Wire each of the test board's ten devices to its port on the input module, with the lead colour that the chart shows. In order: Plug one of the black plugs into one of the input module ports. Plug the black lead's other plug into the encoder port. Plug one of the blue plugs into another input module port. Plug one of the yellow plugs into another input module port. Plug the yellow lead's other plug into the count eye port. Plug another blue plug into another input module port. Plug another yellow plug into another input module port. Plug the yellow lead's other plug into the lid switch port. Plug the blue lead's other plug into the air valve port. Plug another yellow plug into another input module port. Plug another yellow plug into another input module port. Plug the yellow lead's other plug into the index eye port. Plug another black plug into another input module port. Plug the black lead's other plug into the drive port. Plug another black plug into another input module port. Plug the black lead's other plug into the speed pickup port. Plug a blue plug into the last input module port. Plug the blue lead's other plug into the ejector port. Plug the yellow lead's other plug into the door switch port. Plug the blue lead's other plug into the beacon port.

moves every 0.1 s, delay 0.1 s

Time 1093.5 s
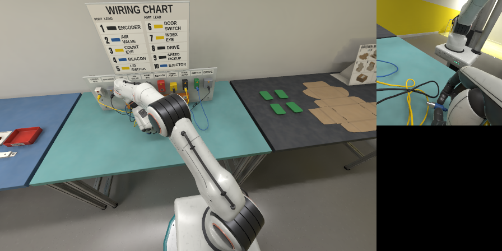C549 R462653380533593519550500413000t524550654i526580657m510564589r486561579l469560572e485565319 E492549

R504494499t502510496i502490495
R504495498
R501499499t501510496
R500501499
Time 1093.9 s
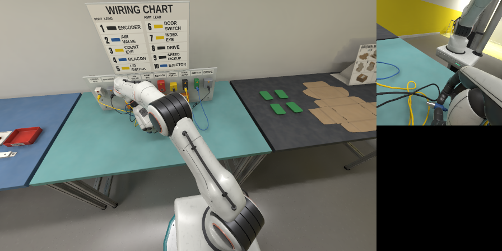C549 R463651380533592519550500414000t524551654i526579657m510564589r486561579l469560572e486565319 E492549

hold
hold
hold
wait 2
R501499498500498500500
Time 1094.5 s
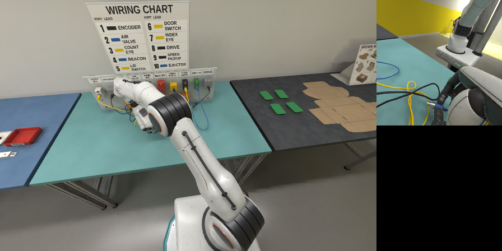C549 R462651380533592519550500414000t524551654i526580657m510564589r486561579l469560572e485565319 E492549

hold
hold
R501500499
hold
hold
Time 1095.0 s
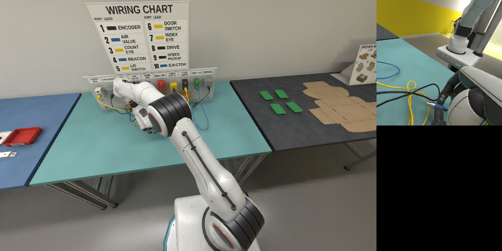C549 R462651380533592519551499414000t524551654i526580657m510564589r486561579l469560572e485565319 E492549

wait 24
R499497500501499501500
R495496501
R492494501
R492493502
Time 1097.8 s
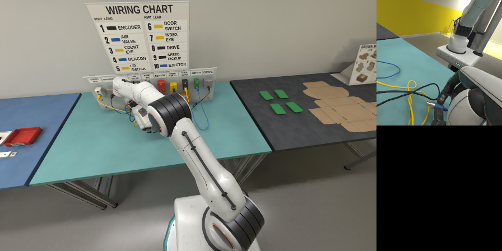C549 R461650380532593520551500414000t524551654i526580657m510564589r486561580l469560572e484566319 E492549

R493491503t501509496i501492496
R494489503t501506498i501495498r500500499
R496488503t501505498
R497487502501499501500i501495498
